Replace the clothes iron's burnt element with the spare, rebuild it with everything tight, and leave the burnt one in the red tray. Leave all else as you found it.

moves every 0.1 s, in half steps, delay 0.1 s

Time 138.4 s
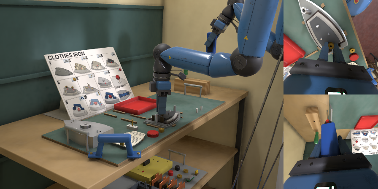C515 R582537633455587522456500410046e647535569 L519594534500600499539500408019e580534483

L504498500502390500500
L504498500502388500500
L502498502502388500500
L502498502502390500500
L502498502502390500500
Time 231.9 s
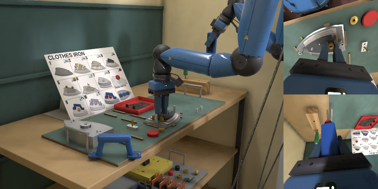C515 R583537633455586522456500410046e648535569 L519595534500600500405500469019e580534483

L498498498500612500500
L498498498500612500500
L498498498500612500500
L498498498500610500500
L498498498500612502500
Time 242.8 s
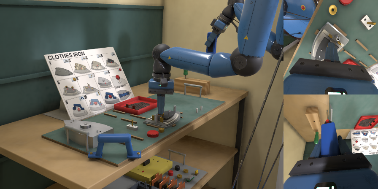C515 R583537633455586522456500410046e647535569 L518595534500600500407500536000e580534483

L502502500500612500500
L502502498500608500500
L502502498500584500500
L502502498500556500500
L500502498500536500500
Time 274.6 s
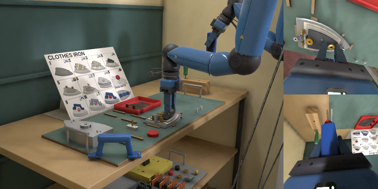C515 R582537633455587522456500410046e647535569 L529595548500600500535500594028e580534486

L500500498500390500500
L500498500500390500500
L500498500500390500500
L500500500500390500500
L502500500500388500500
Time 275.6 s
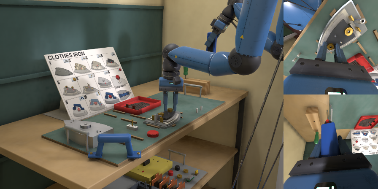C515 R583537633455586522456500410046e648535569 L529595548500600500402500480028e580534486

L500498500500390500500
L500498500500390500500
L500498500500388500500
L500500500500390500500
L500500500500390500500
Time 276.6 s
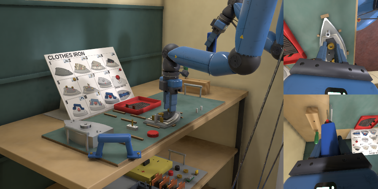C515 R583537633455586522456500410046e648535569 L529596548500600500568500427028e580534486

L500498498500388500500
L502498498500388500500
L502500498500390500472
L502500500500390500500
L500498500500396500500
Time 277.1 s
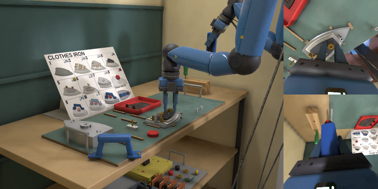C515 R583537633455586522456500410046e647535569 L529595548500600500599500513028e580534486

L500498500500436500500
L500498498500478500500
hold
hold
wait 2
L500498500500548500500
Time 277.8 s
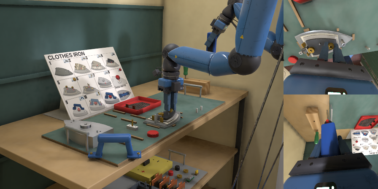C515 R583537633455587522456500410046e648535569 L529595548500600500587500550019e580534486

L500498500500594500500
L500498500500610500500
L500498500500610500500
L500498498500610500500
L498498498500612500500
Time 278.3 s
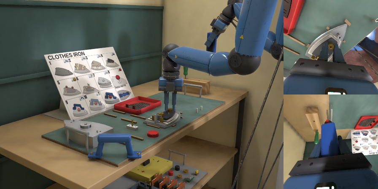C515 R582537633455587522456500410046e647535569 L529595548500600500594500465019e580534486

L498498498500612500500
L500500498500610500500
L500498498500610500500
L500498498500612500500
L500498498500612500500
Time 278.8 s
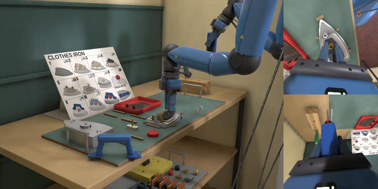C515 R583537633455587522456500410046e648535569 L529596548500600500515500401019e580534486

L500498498500610500500
L500498498500610500500
L500498498500612500500
L498500498500612500500
L498500498500610500500
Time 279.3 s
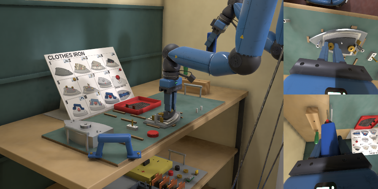C515 R583537633455587522456500410046e648534569 L529596548500600500421500439019e580534486

L498500498500610500500
L498500498500610500500
L498500498500612500500
L498500498500612500500
L498498498500610500500
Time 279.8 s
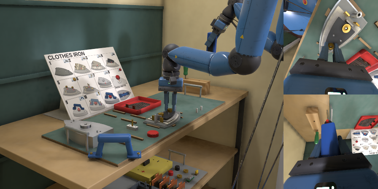C515 R583537633455586522456500410046e648535569 L529596548500600500408500539019e580534486

L498498498500610500500
L498498498500612500500
L498498498500612500500
L498498498500610502500
L498498498500610502500
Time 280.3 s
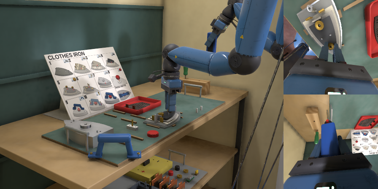C515 R583537633455586522456500410046e647535569 L529596548500600500489500599019e580534486

L498498500500612500500
L498498500500604500515
L498498500500564500508
hold
hold
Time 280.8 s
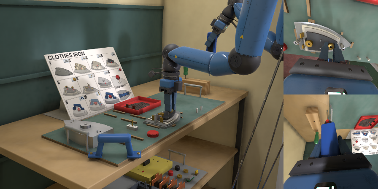C515 R583537633455586522456500410046e647535569 L529596548500600500565500576021e580534487

hold
hold
L502500498500492500500
L502500498500454500500
L500500500500412500500
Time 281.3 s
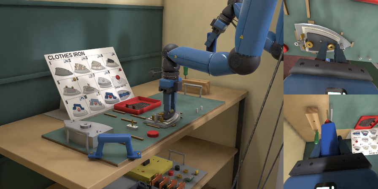C515 R582537633455586522456500410046e647535569 L529596548500600500559500581027e580534486

L500500500500392500500
L500500498500388500500
L500500498500388502500
L500500500500390502500
L502498500500390500500
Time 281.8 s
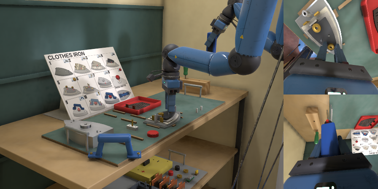C515 R582537633455587522456500410046e648535569 L529596548500600500462500593027e580534486

L502498500500388500500
L500500500500388500500
L500500498500390500500
L500498498500390500500
L500498500500388500500
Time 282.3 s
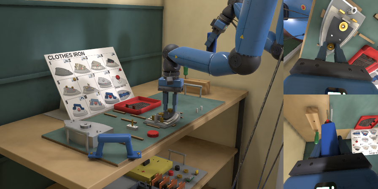C515 R583537633455587522456500410046e648535569 L529596548500600500401500512027e580534486

L500500500500388500500
L500500500500390500500
L500500500500390500500
L500500498500388500500
L500498498500388500500
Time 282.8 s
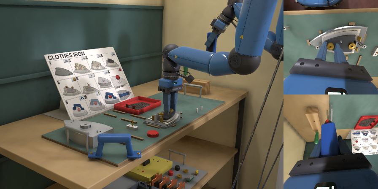C515 R583537633455586522456500410046e648535569 L529596548500600499441500419027e580534487

L500498500502390500500
L500498500502390500500
L500500498500388500473
L500500500500388500500
L500500500500396500500
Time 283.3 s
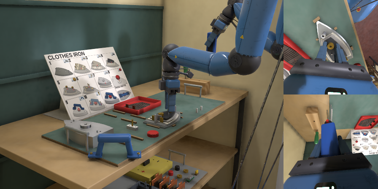C515 R583537633455586522456500410046e648535569 L529596547500600500542500409027e580534486

L500500500500436500500
hold
L500500500500498500500
hold
hold
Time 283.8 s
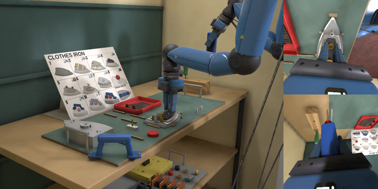C515 R583537633455586522456500410046e648535569 L529596548500600500574500432020e580534486

hold
L500500500500546500500
L500498500500594500500
L502500500500610500500
L502500498500610500500
L502500498500612500500
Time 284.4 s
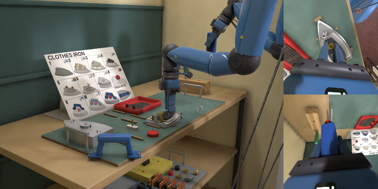C515 R582537633455587522456500410046e647535569 L529596548500600500505500400020e580534486

L502500498500612500500
L502500498500610500500
L502498498500610500500
L502498496500612500500
L502498496500612500500
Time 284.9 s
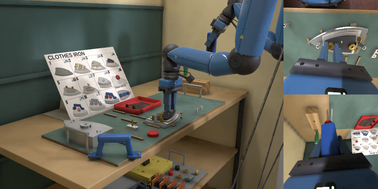C515 R582537633455587522456500410046e648535569 L529596548500600500415500447020e580534486

L500498496498610500500
L500498496498610500500
L498498496500612500500
L498500496500612500500
L498500496500612502500
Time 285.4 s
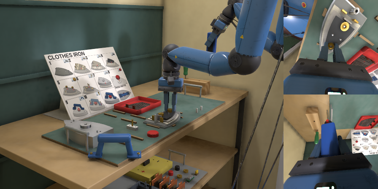C515 R583537633455586522456500410046e648534569 L529596548501600500412500547021e580534486

L498500498500614502500
L500500498500612500500
L502498498500608500500
L502498500500588500500
L502498498498560500500
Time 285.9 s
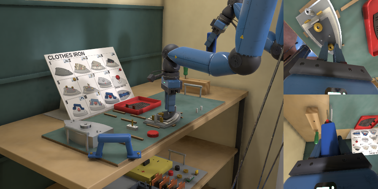C515 R582537633455587522456500410046e647535569 L529596548500600500489500599021e580534486

L502498498500538500500
L500498498500524500500
L500498498500512500500
L500498498500504500500
hold
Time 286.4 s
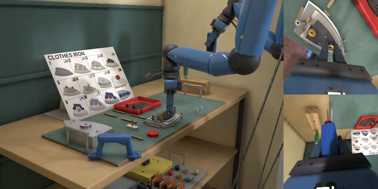C515 R583537633455587522456500410046e648535569 L529596548500600500510500599020e580534486

hold
L500498498500500500514
L500498498500500500507
hold
hold
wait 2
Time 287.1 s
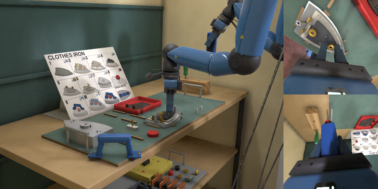C515 R583537633455586522456500410046e648534569 L529596548500600500510500599027e580534486

L500500500500474500500
L500500500500430500500
L500500500500400500500
L500500500500392500500
L500498500500390500500
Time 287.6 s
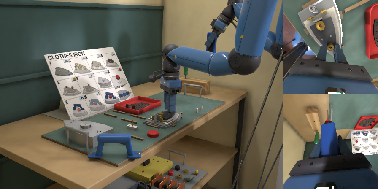C515 R583537633455586522456500410046e648535569 L528596548500600500447500585027e580534486

L500498500500388500500
L502498500500390500500
L502500500500390500500
L500500498500390500500
L500500498500390500500
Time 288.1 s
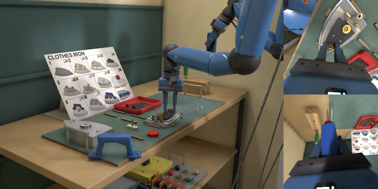C515 R583537633455586522456500410046e647535569 L529596548500600500400500495027e580534486

L500500498500390500473
L500500500500390500500
L500500500500414500500
L502498500500460500500
L500498498500490500500
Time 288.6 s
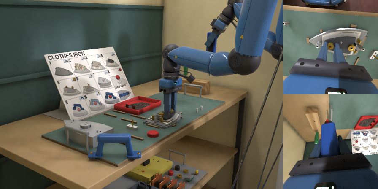C515 R583537633455586522456500410046e648535569 L529596548500600500435500424021e580534486

hold
hold
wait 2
L498498498500548500500
L498498498500594500500
L498498496500610500500
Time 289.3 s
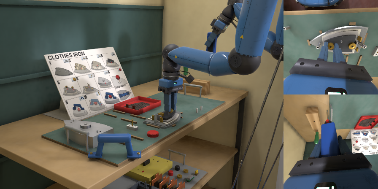C515 R583537633455586522456500410046e648535569 L529596548500600500413501450020e580534486

L498498496500614502500
L498498496500618502500
L498498498500616502500
L498498500500614500500
L498500500500614500500
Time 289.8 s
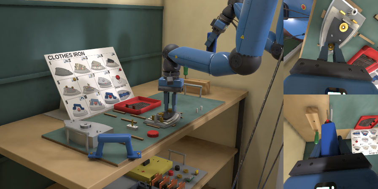C515 R582537633455586522456500410046e647535569 L529596548500600500414500551021e580534486

L500500500500614500500
L500500500500610502500
L502498500500586500500
L502498500500558500500
L500500498500538500500
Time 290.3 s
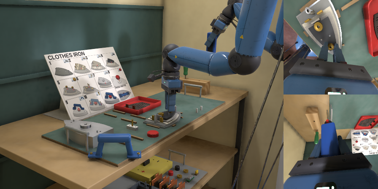C515 R582537633455587522456500410046e647535569 L529596548500600500483500598021e580534486

L500500498500524500500
L500500498500512500500
hold
L502500498500502500500
hold
L502500498500506500500
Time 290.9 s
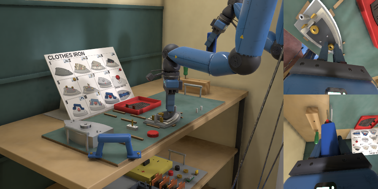C515 R582537633455587522456500410046e648535569 L529596548500600500494500600021e580534486

L500500498500528500500
L500500498500552500500
L500500498500562500500
L500500498500564500500
L500500498500558500500
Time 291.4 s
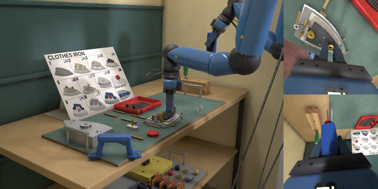C515 R583537633455587522456500410046e648535569 L529596548500600500531500595020e580534486

L500500498498550500500
L500500498498538500500
L500498498500526500500
L500498498500514500500
hold
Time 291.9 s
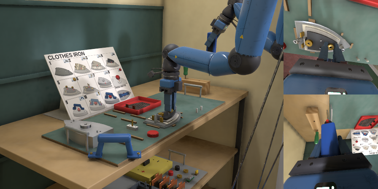C515 R583537633455587522456500410046e648535569 L529596548500600500561500579021e580534486

hold
L500498498500502500514
L500498498500502500508
hold
hold
hold
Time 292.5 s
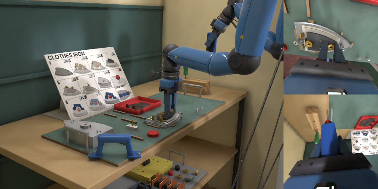C515 R582537633455586522456500410046e647535569 L529596548500600500562500578029e580534486

hold
L500492500
L500478500
L491470493500490500528
L478474481500472500500
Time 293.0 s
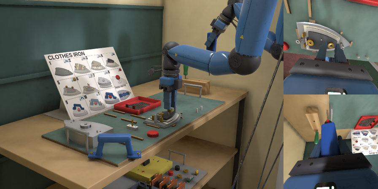C515 R583537633455586522456500410046e648535569 L528592547500600500560500580029e580534486

L459484467500450500500
L443498453500430500500
L430504444500414500500
L423504435500406500500
L421504431498404500500
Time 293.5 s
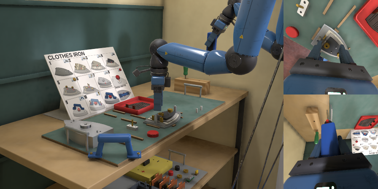C515 R583537633455586522456500410046e648535569 L512591534500600501495499600057e575533486

L423504431498404502500
L428504438500410502500
L438504445500422502500
L451502456498440500500
L465500470498458500500
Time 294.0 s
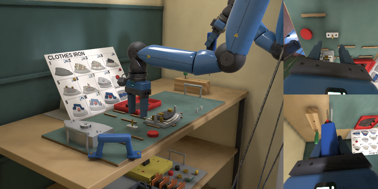C515 R583537633455586522456500410046e648535569 L493592518500600500426500568057e566532486

L482500484500476502500
L492500495
hold
L500498500500500500500
hold
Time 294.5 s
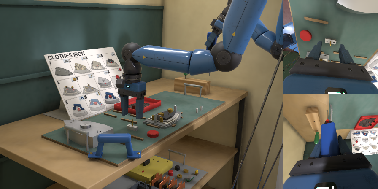C515 R583537633455586522456500410046e647535569 L491592516500600500419500559057e565531486

L500508500
L502522500
L502532500
L500540500
L500538500500502500500
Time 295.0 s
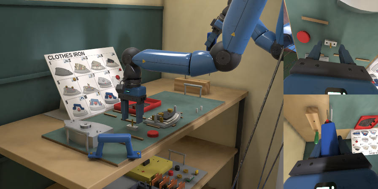C515 R583537633455586522456500410046e647535569 L491599517500600500419500559057e564531486

L502530500
L502520500
hold
hold
L500498498500500500460
L500500498500500500460
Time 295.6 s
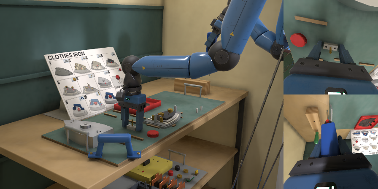C515 R583537633455586522456500410046e647535569 L491603517500600500420500560057e564531486

L500500500500500500460
L500500500500500500460
L500498500500500500460
L500498500500500500490
L500498500500500500490
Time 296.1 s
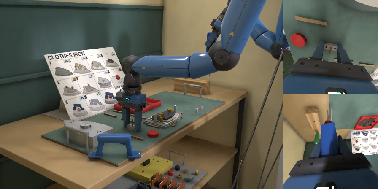C515 R583537633455587522456500410046e647535569 L491603517500600500420500560043e564531486

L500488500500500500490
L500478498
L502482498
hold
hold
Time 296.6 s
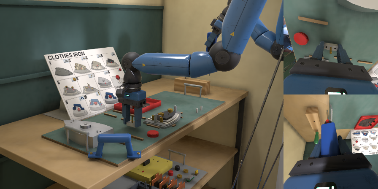C515 R583537633455586522456500410046e647535569 L491600517500600500420500560043e564531486

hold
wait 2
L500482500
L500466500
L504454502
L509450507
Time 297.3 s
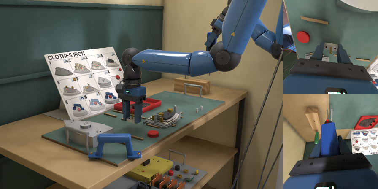C515 R582537633455587522456500410046e647535569 L491594517500600500420500560044e565531486

L524462519
L547482531500502500500
L569494546
L584498558500502500500
L588498562
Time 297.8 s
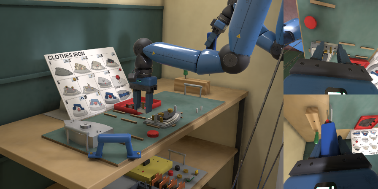C515 R582537633455587522456500410046e647535569 L506589527499600499421500561043e574533485

L586500560500504498500
L577506553
L561512545
L537520530502502500500
L514524516
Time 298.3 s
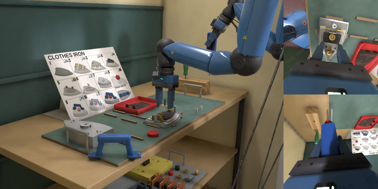C515 R583537633455586522456500410046e647535569 L524591540500600499422500563043e581534484

L504516504
hold
hold
hold
L500502502500496500500
L498508504500494500500
